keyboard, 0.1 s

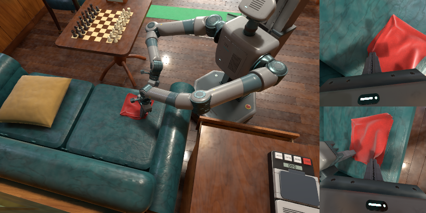R -131 1110 699, -27 88 -40, 21 46 87, 2. L -179 1137 574, -23 96 -13, -48 1 88, 2. Camera 1604, -4 87 49, 100 5 0

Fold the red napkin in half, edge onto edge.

R> x2 L> r6 x2
